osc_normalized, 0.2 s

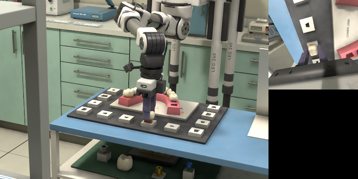R 866 189 44, 0 -1 -100, -100 -9 0, 29. Camera 2031 738 554, -84 -44 -32, -47 88 3

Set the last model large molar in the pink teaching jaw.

[-0.019, 0.005, 0.165, -0.001, 0.002, 0.055, 0.57]
